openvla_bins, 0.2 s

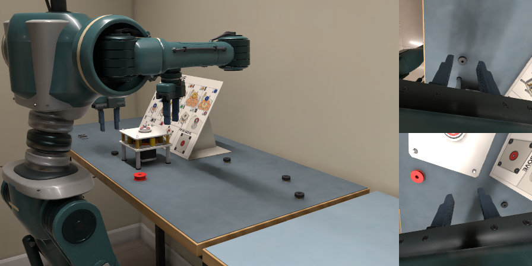R -91 -44 1400, 0 97 25, 43 -22 88, 44. L -327 -22 1566, 0 97 24, 83 -13 53, 43. Base. Camera 455, 0 -97 -24

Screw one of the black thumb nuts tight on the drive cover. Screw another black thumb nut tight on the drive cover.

145 129 123 128 103 120 108 131 133 126 128 128 128 99 128 128 128
